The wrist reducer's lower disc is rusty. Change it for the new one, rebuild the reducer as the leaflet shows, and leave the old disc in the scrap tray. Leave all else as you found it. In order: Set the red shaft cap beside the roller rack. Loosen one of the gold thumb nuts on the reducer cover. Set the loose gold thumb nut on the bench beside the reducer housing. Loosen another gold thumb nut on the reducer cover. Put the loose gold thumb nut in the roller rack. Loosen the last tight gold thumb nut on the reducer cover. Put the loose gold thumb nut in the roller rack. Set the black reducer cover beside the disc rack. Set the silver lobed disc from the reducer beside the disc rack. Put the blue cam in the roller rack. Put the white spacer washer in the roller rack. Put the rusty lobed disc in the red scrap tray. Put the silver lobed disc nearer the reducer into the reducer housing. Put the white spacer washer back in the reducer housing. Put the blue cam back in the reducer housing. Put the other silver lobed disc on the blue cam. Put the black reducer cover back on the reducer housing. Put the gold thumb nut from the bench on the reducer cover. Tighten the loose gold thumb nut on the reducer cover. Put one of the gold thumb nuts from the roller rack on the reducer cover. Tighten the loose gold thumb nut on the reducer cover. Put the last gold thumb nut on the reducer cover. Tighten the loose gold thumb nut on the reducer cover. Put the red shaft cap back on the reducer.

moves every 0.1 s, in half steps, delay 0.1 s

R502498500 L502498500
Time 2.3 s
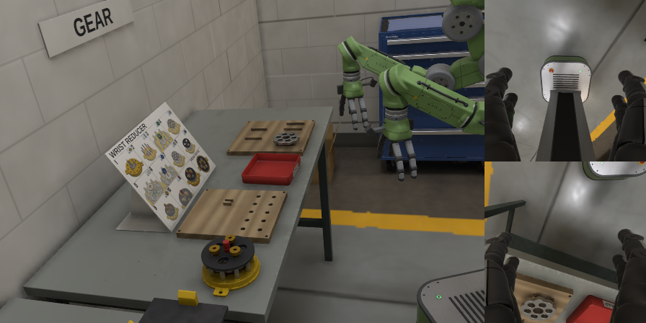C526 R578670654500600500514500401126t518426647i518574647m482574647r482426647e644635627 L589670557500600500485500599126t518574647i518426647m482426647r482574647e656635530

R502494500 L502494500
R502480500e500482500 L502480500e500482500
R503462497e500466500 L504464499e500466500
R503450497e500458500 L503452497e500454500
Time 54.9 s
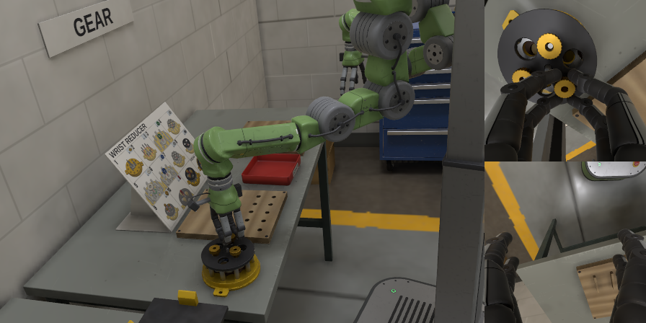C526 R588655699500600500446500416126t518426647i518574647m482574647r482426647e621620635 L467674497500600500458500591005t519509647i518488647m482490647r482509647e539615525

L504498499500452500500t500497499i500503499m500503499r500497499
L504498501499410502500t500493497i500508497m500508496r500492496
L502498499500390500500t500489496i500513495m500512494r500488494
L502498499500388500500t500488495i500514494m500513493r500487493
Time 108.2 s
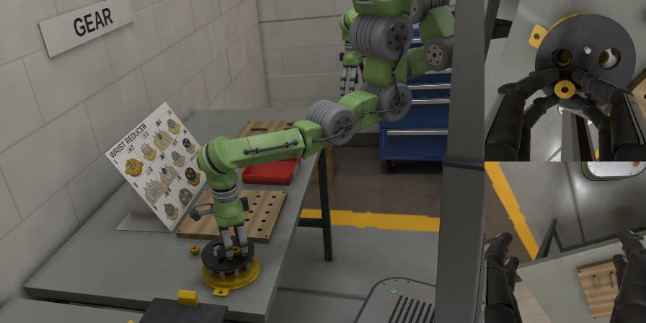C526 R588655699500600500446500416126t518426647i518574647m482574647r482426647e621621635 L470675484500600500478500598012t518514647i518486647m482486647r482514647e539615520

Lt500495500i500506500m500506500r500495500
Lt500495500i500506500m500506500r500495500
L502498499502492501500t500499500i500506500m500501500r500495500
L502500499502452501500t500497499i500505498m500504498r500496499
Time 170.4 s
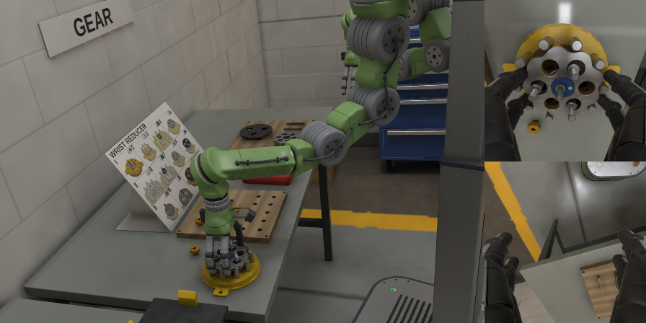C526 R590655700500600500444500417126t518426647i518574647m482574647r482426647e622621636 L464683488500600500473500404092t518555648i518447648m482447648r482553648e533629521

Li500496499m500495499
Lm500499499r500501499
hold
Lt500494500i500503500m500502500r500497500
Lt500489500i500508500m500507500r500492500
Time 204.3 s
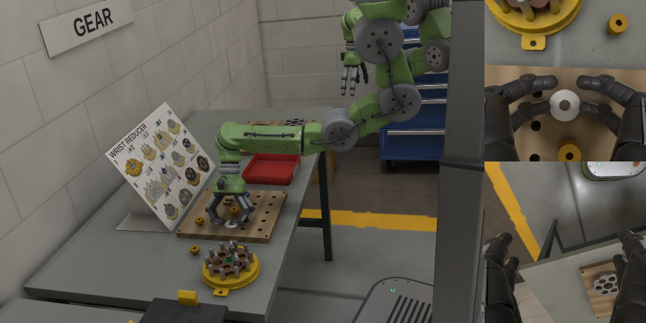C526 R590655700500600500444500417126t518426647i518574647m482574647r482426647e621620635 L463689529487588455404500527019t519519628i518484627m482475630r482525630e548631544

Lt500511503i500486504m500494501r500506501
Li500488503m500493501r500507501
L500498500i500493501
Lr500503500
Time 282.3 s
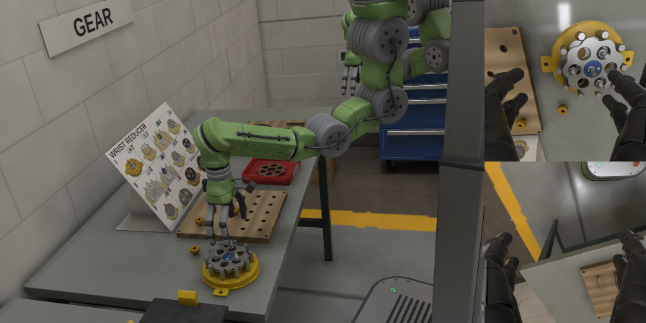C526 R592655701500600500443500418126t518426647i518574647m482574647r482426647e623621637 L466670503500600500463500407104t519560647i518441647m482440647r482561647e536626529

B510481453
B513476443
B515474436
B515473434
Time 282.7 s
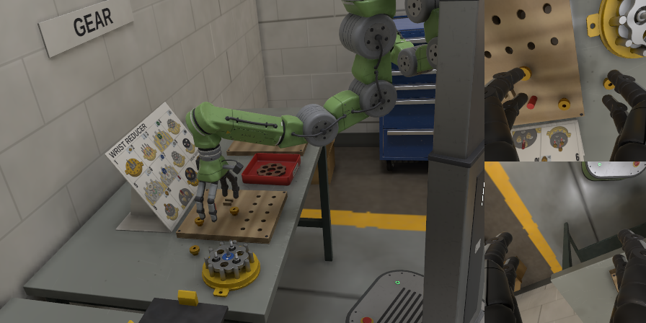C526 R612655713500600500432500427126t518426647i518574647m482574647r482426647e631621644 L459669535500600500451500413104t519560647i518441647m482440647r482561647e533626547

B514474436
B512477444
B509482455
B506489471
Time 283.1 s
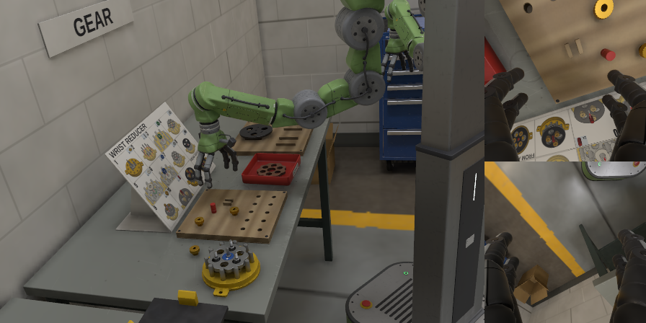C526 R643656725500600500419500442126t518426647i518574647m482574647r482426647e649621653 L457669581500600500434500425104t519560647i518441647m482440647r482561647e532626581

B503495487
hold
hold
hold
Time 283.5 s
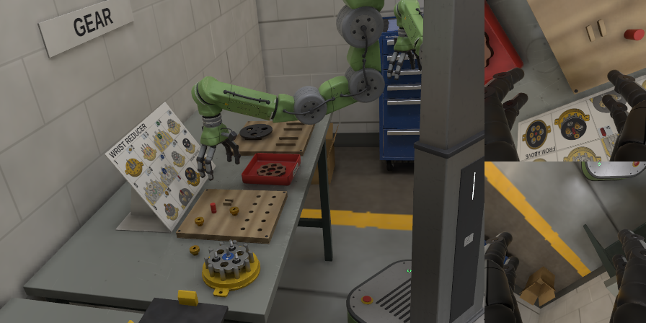C526 R646655725500600500417500444126t518426647i518574647m482574647r482426647e651621654 L457669586500600500433500426104t519560647i518441647m482440647r482561647e532626584

hold
hold
hold
hold
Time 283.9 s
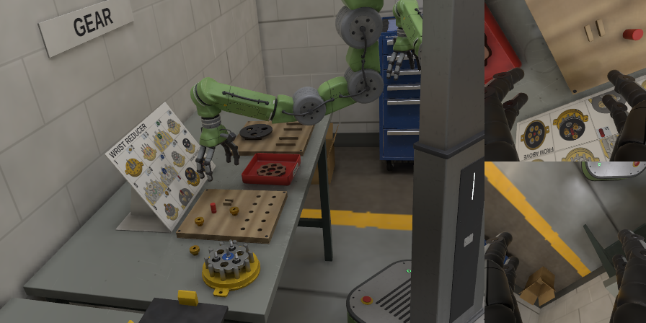C526 R646655725500600500417500444126t518426647i518574647m482574647r482426647e651621654 L457669585500600500433500426104t519560647i518441647m482440647r482561647e532626584

hold
hold
L510500531500496500500
L520502566500492500500
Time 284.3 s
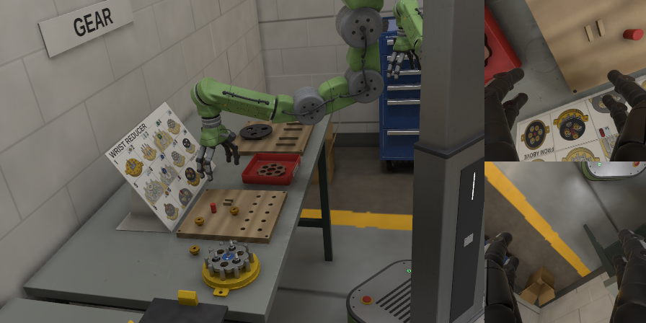C526 R646655725500600500417500444126t518426647i518574647m482574647r482426647e651621654 L458670588500600500434500425104t519560647i518441647m482440647r482561647e532627585

L527502589500490500500
L530502599500488500500
L533502603500488500500
L530504601502488500500
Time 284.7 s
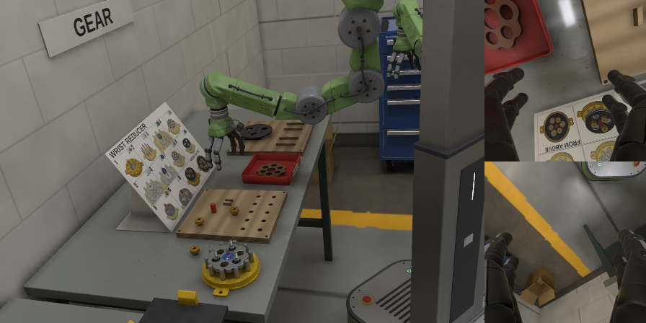C526 R646655725500600500417500444126t518426647i518574647m482574647r482426647e651621654 L463670606500600499439499420104t519560647i518441647m482440647r482561647e535629590

L528502601502488500500
L530502601502488500500
L531504603502488500500
L529504603502486500500
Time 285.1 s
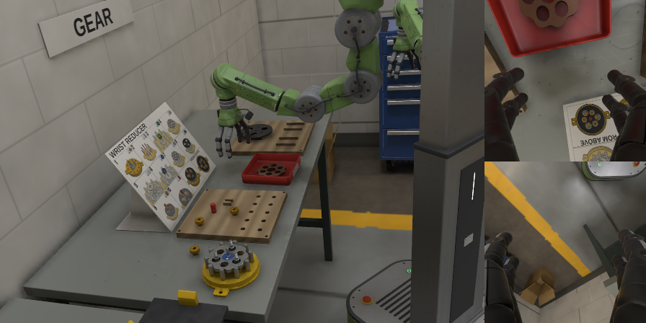C526 R646655725500600500417500444126t518426647i518574647m482574647r482426647e651621654 L470672632500600499448499414104t519560647i518441647m482440647r482561647e537631600

L529502603502486500500
L530502601502488500500
L530502601502488500500
L528502601502488500500
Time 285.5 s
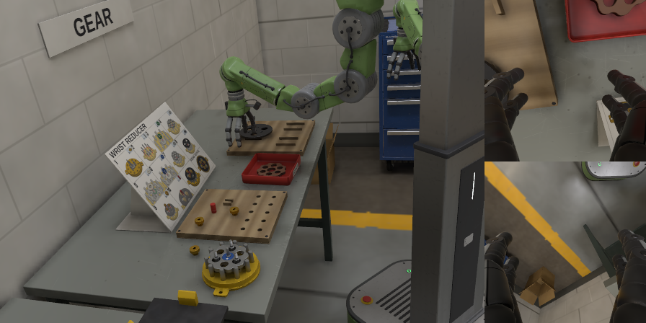C526 R646655725500600500417500444126t518426647i518574647m482574647r482426647e651621654 L476672652500600499456499410104t519560647i518441647m482440647r482561647e536631608

L528502601502488500500
L528502601502488502500
L528502601502488502500
L530504599504488500500
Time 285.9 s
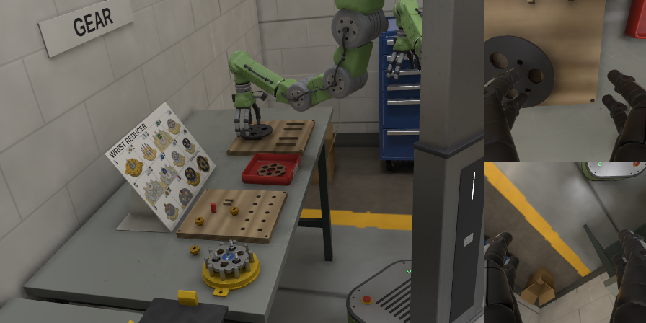C526 R646655725500600500417500444126t518426647i518574647m482574647r482426647e651621654 L483674678500600499466499406104t519560647i518441647m482440647r482561647e534628624

L526512585504490500500
L518520566502492502500
L508514535
hold
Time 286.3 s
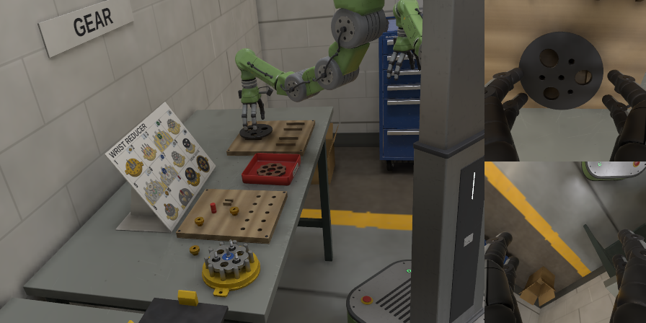C526 R646655726500600500417500444126t518426647i518574647m482574647r482426647e651621654 L487677693500600499472499404104t519560647i518441647m482440647r482561647e533625632

L500498496
hold
hold
hold
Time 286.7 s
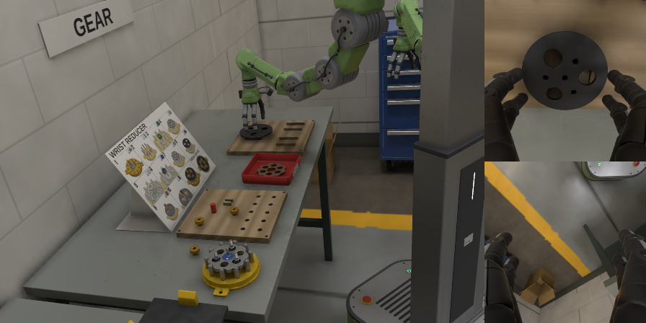C526 R646655725500600500417500444126t518426647i518574647m482574647r482426647e651621654 L487677693500600500472500404104t519560647i518441647m482440647r482561647e533625633

L500500498
L498500496
hold
hold
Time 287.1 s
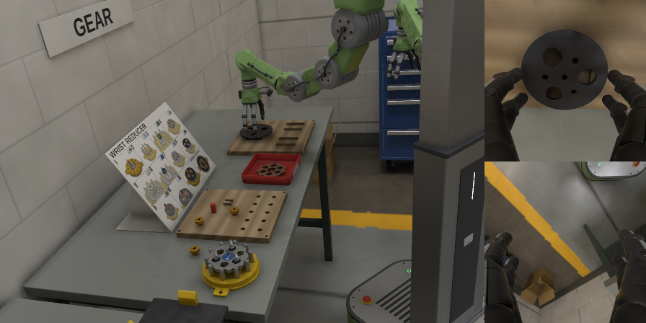C526 R646655726500600500417500444126t518426647i518574647m482574647r482426647e651621654 L486677693500600500472500404104t519560647i518441647m482440647r482561647e533625632

hold
Lt500502499i500497499m500497499r500502499
Lt500513496i500486497m500486497r500513497
Lt500527490i500471491m500471491r500528491
Lt500533485i500463485m500464485r500536485
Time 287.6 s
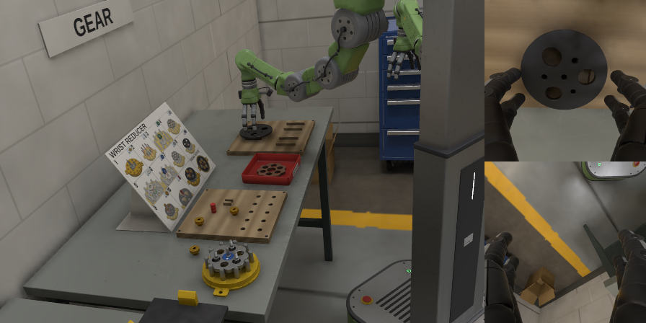C526 R646655725500600500417500444126t518426647i518574647m482574647r482426647e651621654 L486677693500600500472500404126t519573643i518428645m482428644r482572644e533625632

Lt500527484i500470484m500470484r500530484
Lt500516489
Lt500507494
hold
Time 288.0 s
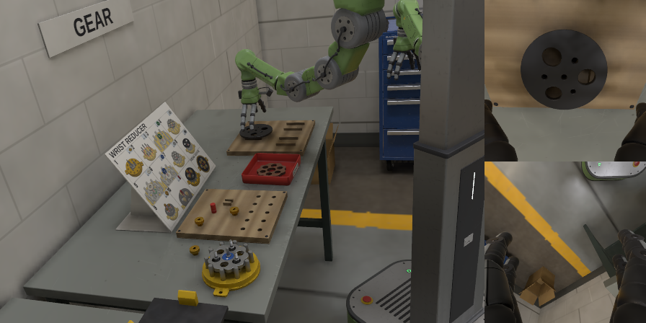C526 R646655725500600500417500444126t518426647i518574647m482574647r482426647e651621654 L486677693500600500472500404126t519601628i518399629m482399629r482601629e533625632

hold
Lt500494504i500507504m500507504r500493504
L502498498502500498500t500489509i500512508m500513508r500487508
Lt500489509i500513508m500513508r500487508
Lt500488509i500512508m500512508r500488508
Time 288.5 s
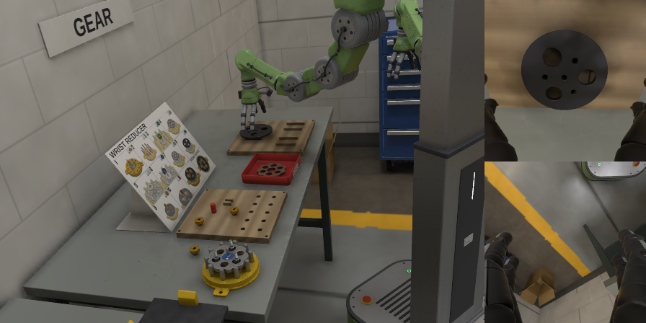C526 R646655725500600500417500444126t518426647i518574647m482574647r482426647e651621654 L487677693501600500472501404126t519592635i518408635m482409636r482591635e533625632

Lt500489508i500510507m500506504r500494504
Lt500496503i500505504m500505503r500495503
Lt500497502i500505503m500504503r500496503
Lt500498502m500504503r500496503
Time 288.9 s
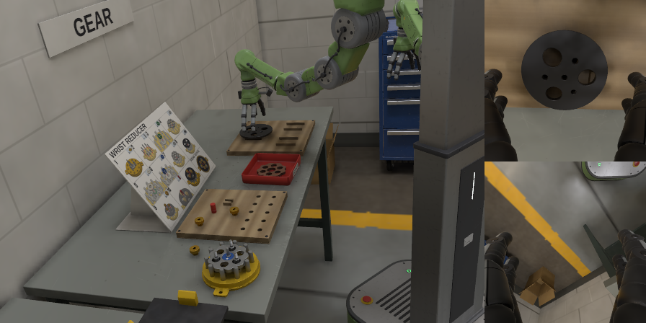C526 R646655725500600500417500444126t518426647i518574647m482574647r482426647e651621654 L487677693501600500472501404126t519584641i518417641m482416640r482584640e533625632

Lt500501500m500499500r500501500
L500500498t500496501i500508503m500506502r500494502
L502514500t500498501i500500501m500501501r500498501
L504530500t500494503i500506503m500508504r500492504
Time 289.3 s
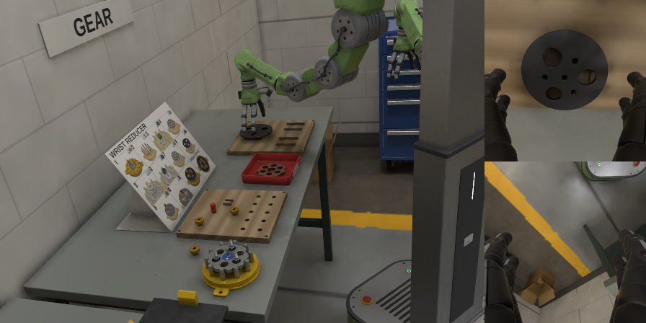C526 R646655725500600500417500444126t518426647i518574647m482574647r482426647e651621654 L487679693501600500472501404126t519581642i518422644m482420642r482580642e533626632

L504538498t500491504i500513505m500515506r500486506
L502536498t500501500i500498499m500499500r500502500
L502528498
L502520498i500490496m500491496r500509496
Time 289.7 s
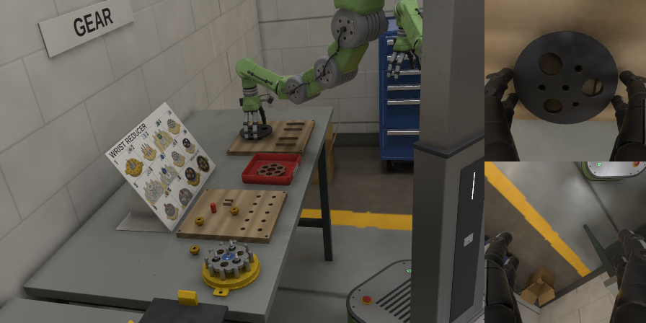C526 R646655725500600500417500444126t518426647i518574647m482574647r482426647e651621654 L487686693501600500472500404126t519579644i518423645m482423645r482578645e533628632

Li500496498r500503498
Lm500499499
hold
hold
Lt500494503i500504502m500502502r500498502
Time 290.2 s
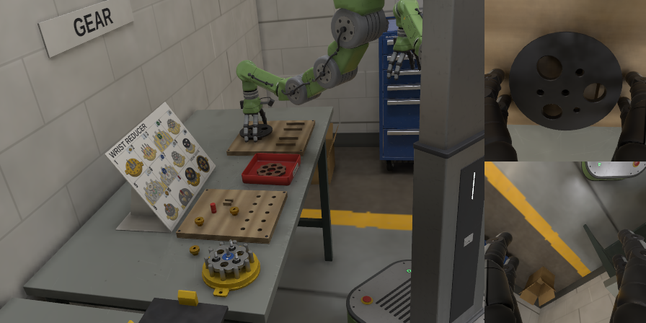C526 R646655725500600500417500444126t518426647i518574647m482574647r482426647e651621654 L487688694501600500472501404126t519581643i518419643m482419643r482581643e534628632

Lt500489504i500509504m500508504r500492504
Lt500487503i500512504m500512504r500488504
Li500511502m500513502r500487502
Lt500506498i500505501m500505501r500492501
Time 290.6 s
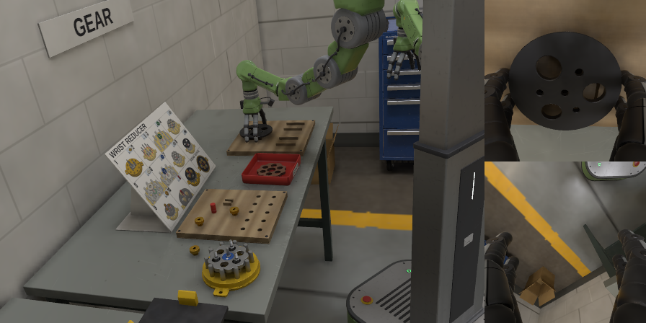C526 R646655725500600500417500444126t518426647i518574647m482574647r482426647e651621654 L487688693501600500472501404126t519571646i518427646m482427645r482572646e534628632

Lt500502500i500511504m500510504r500491504
Lt500493503i500521506m500520506r500481506
Lt500485504i500530506m500530506r500470507
Lm500528506
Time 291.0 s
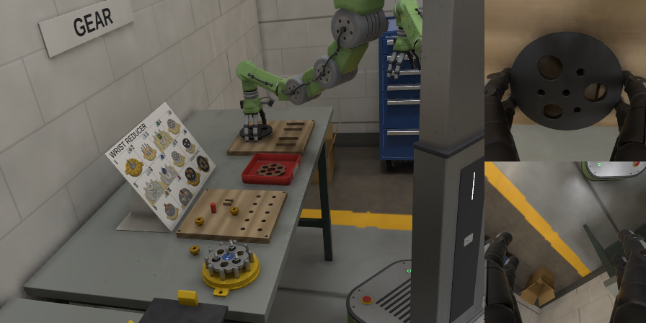C526 R646655725500600500417500444126t518426647i518574647m482574647r482426647e651621654 L487688694501600501472501404126t519573646i518430647m482430647r482573646e534628632

Li500527505r500469506
Lr500470506
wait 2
L502484498
L502464496498500502500
L500436498
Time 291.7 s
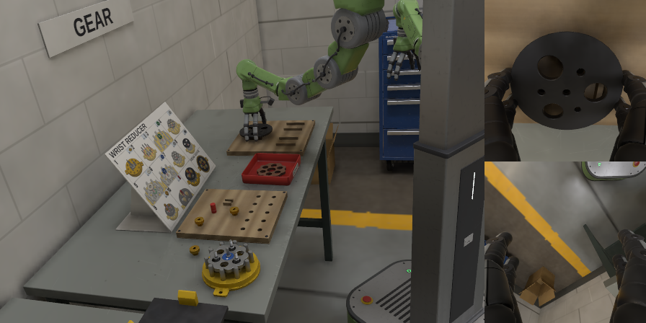C526 R646655726500600500417500444126t518426647i518574647m482574647r482426647e651621654 L487684693500600500472500404126t519573646i518431647m482430647r482573646e534628632

L503418492
L508428465500496500500
L510450436500492500500
L509474426500492498500
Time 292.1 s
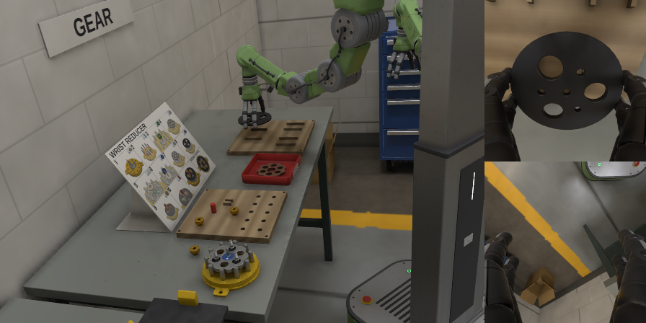C526 R646655726500600500417500444126t518426647i518574647m482574647r482426647e651620654 L488670686499600501475501403126t519573646i518431647m482430647r482573646e535628627

L508488435500494498500
L505496461498496498500
L502498486
Lt499487504m500526505
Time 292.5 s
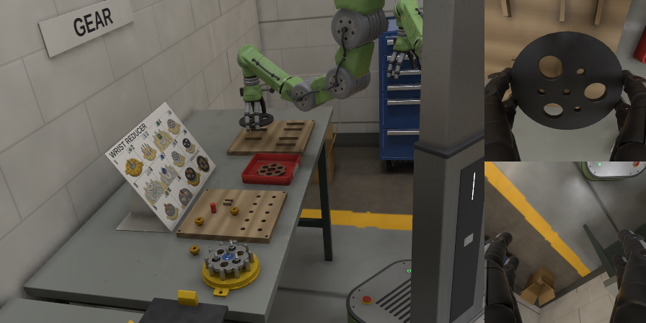C526 R646655725500600500417500444126t518426647i518574647m482574647r482426647e651620654 L489669677500600501478501403126t519573646i518431647m482430647r482573646e538630621

hold
hold
hold
L503496496
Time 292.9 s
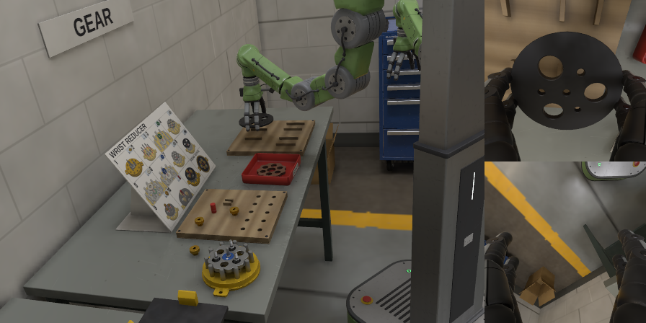C526 R646655726500600500417500444126t518426647i518574647m482574647r482426647e651621654 L489669677500600500478500403126t519573646i518431647m482430647r482573646e537630621

hold
hold
hold
B499502504
B496506516
